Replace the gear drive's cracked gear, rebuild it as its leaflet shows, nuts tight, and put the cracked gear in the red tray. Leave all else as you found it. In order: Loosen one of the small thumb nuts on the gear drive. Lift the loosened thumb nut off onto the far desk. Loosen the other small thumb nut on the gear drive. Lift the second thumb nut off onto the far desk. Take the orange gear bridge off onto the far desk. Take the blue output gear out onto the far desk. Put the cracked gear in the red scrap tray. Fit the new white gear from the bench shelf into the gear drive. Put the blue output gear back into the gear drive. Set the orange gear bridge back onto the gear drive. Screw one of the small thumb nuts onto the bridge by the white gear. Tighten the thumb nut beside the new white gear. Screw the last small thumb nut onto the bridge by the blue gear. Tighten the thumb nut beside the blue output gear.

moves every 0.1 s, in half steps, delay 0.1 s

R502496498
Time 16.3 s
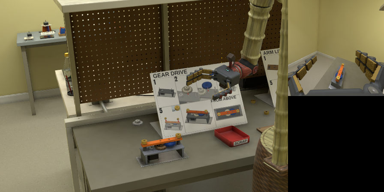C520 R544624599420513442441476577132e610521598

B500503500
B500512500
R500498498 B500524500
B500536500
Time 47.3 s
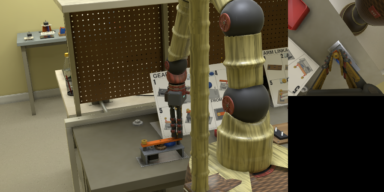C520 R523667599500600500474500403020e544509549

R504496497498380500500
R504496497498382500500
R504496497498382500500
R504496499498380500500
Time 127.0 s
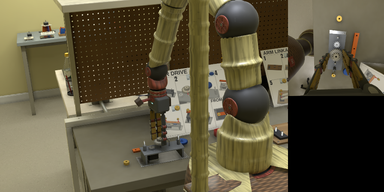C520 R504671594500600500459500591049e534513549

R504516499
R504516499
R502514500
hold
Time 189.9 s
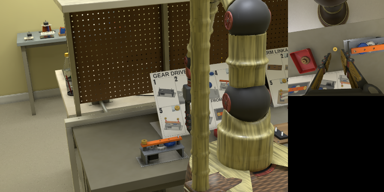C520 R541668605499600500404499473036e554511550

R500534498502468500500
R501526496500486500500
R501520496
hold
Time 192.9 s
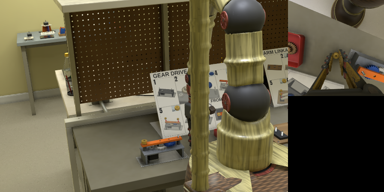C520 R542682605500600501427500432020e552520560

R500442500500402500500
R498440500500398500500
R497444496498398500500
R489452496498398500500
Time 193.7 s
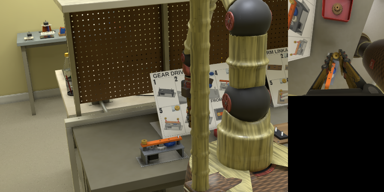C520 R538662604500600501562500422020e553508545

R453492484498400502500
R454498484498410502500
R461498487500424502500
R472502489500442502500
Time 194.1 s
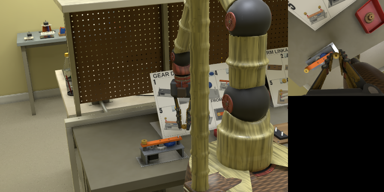C520 R528660601501600500599499484020e549507543

R480506491500460502500
R491514495498478502500
R500516498
R502510500
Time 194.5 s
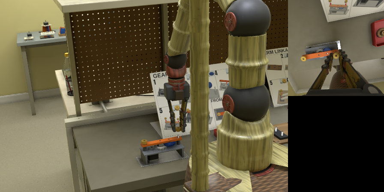C520 R522662599500600500599500517020e546508544

hold
R502496498502500500500
hold
hold
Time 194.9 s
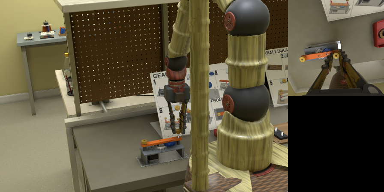C520 R522664599500600500599500517020e546509545

hold
hold
hold
hold
R502504498
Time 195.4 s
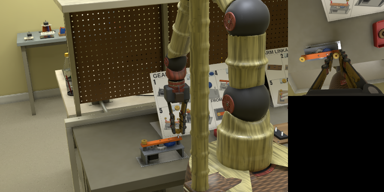C520 R522664599500600500599500517020e546509545

R502510498
R502512500
R502508500
R502504500
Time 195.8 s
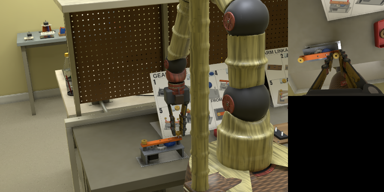C520 R522666599500600500599500517020e545510546

hold
hold
R502502500
R502506500500508500500
R502506500500550500500
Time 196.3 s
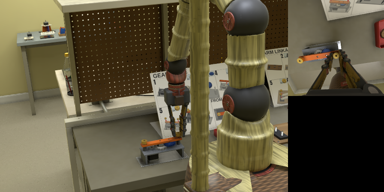C520 R522667599500600500599500517020e545511547

R500504500500594500500
R500504500500614500500
R500504500502620500500
R500504500502620498500
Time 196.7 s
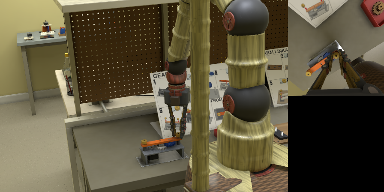C520 R522668599500600500592500460020e545511548

R502504500500620500500
R502504500500620500500
R502504500500620500500
R502504500500620500500
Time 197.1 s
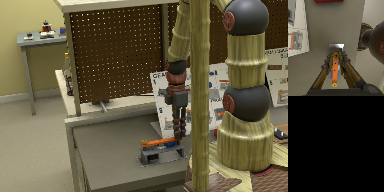C520 R522668599500600500526500403020e545511548

R502504500500620500500
R502504500502620500500
R502504498502620500500
R500504498500620500500
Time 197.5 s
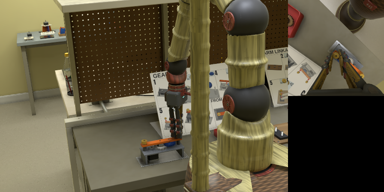C520 R522668599500600500441500419020e545511548

R500504498500620500500
R500504498502620498500
R500504498502620498500
R500504498502620500500
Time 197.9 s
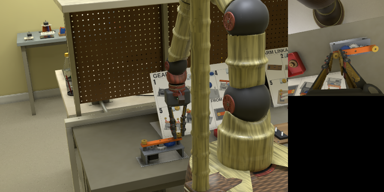C520 R523668599500600500400500496020e545511548

R500504498502620500500
R500504498502620500500
R500504498502620500500
R500504498500620500500
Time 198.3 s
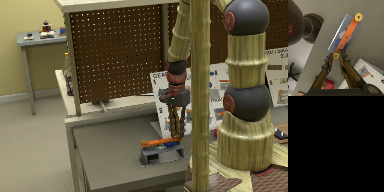C520 R523668599500600500434500575020e545511548

R500504500502620500500
R500504500502622500500
R498504500502622500512
R498504500502620500500
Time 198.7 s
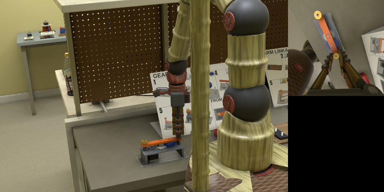C520 R523668599500600500518500598020e545511548

R500504500502610500500
R500504500500570500500
R502498498500526500500
hold
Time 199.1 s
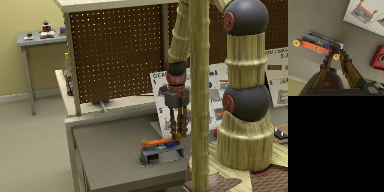C520 R522669599500600500580500560031e545512548

hold
hold
hold
hold
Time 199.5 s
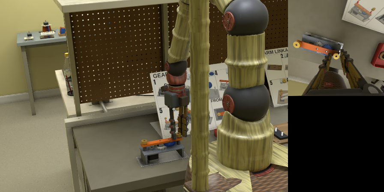C520 R522669599500600500581500559032e545512548

R502498500
hold
hold
R502498500
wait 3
R504498497500450500500
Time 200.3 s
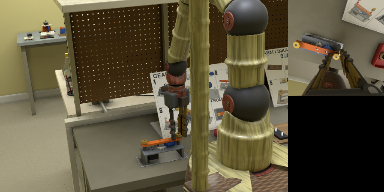C520 R522669599500600500581500559032e545512548

R504498497500400500500
R502496500498384502500
R502496500498382502500
R502496500500380502500
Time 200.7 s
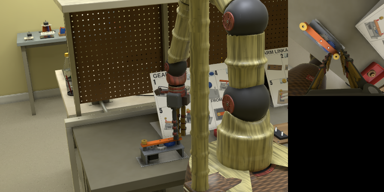C520 R522669599500600500535500594032e545512548

R502496498500380500500
R502496500500382500500
R502496500498382502500
R504498499498382502500
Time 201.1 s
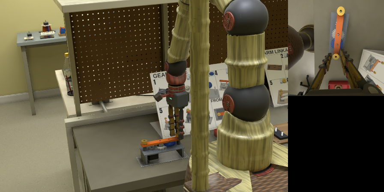C520 R522669599500600500448500586032e544512548

R504498499500382500500
R502496498500382500500
R502496498500382502500
R502496500498380502500
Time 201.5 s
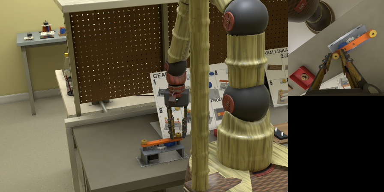C520 R522669599500600500401500514032e545512548

R502496500498380500500
R502496500500382500500
R502498498500382502500
R502496498500382502500
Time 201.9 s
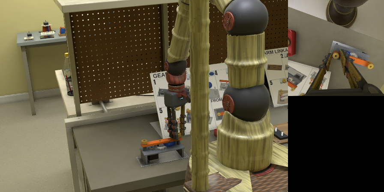C520 R522668599500600500428500431032e545512548

R504496499500382500500
R502496500500382500500
R502496500498382502500
R502496500498380502500
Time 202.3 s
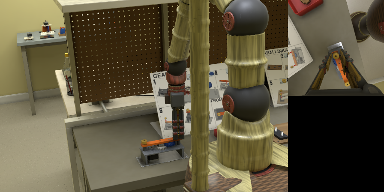C520 R522668599500600500509500400032e545511548

R502498500500380502500
R502498498500382500500
R504496497500382500481
R502496500500382502500
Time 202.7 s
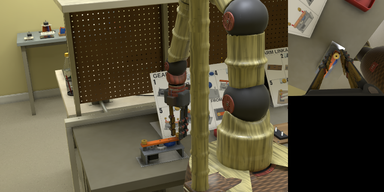C520 R522668599500600500583500445032e545511548

R502496500500390502500
R502496500500430500500
R502496498500484500500
R502498498500546500500
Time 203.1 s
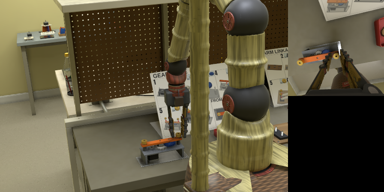C520 R522668599500600500599500516028e545511547

R502498500500594500500
R500498500500616500500
R500498500502620500500
R500498500502620500490
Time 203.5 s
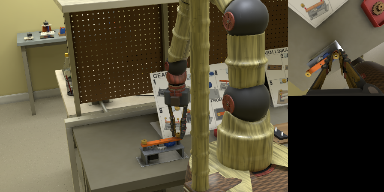C520 R523668599500600500592500460021e545511548

R500498500500620500500
R500498500500620500500
R500498500502620498500
R500498500500618498500
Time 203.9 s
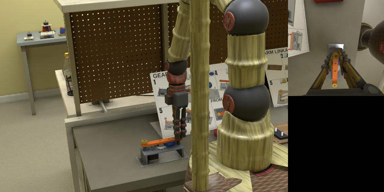C520 R523668599500600500525500403020e545511548

R500498500500618500500
R500498500502620500500
R500498500502620500500
R500498500502618500500
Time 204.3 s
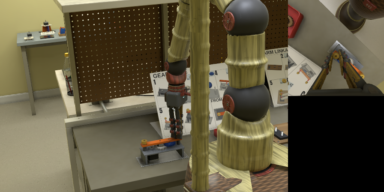C520 R522668599500600500440500420020e545512548

R500498500502618500500
R500498500502620500500
R500498500502620498500
R500498500502620498500
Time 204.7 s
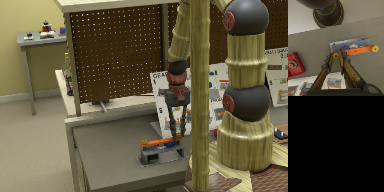C520 R522668599500600500400500496020e545512548

R500498500502620498500
R500498500502620500500
R500498500502618500500
R500498500502618500500
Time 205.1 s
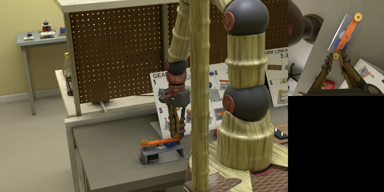C520 R523668599500600500435500576020e545512548

R500498500502620498500
R500498500502620498500
R500498500502618500512
R500498500502618500500
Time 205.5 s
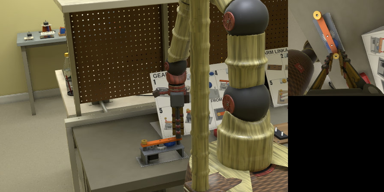C520 R523668599500600500519500598020e545512548

R500498500502612500500
R500498500502570500500
R504496497500524500500
R504496497
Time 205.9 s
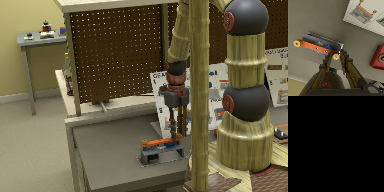C520 R522669599500600500580500560032e545512548

hold
hold
hold
R502496500500450500500
R502496500500402502500
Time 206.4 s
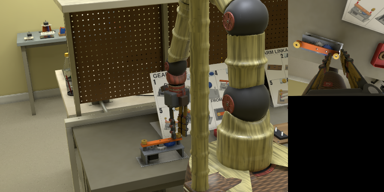C520 R522668599500600500581500559032e545512548

R502498500500384502500
R504498497500382500500
R502496498498380500500
R502496500498380502500
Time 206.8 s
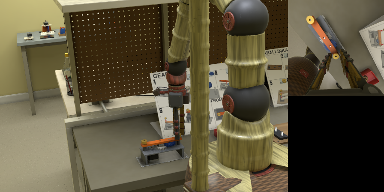C520 R522668599500600500514500599032e545512548

R502498500498382502500
R504498499500382502500
R502498500500382502500
R502496498500382500500
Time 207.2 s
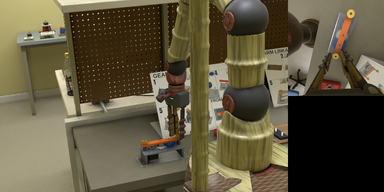C520 R522668599500600500431500572032e545512548

R502496498500380500500
R502496500498380500500
R504498499498382500500
R502498500500382502500
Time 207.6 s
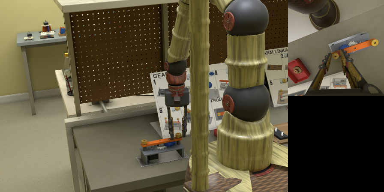C520 R522668599500600500400500491032e545512548

R502498500500382502500
R502496500500382502500
R502496500498382500500
R504498497500382500500
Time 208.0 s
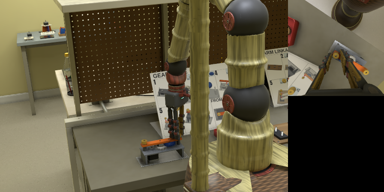C520 R522668599500600500445500417032e545512548

R502498498500380502500
R502498498500380502500
R502496500500382500500
R502496500500382500500
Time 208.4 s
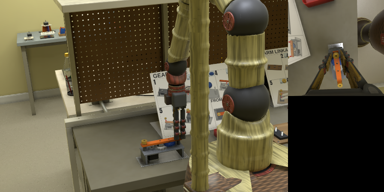C520 R522668599500600500531500405032e545511548

R502496500498382502500
R504498499498382502481
R504498499500382500500
R502498498500388500500
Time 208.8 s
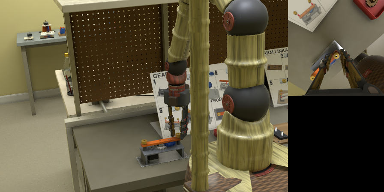C520 R522668599500600500593500464032e545512548

R502496498500430502500
R502496500500484502500
R502498500500546500500
R502498500500594500500
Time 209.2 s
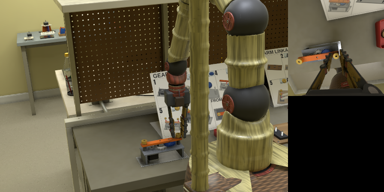C520 R522668599500600500599500515024e545511548

R502498500500616500500
R502498500500620498500
R502498500502620498500
R502498500502620500490
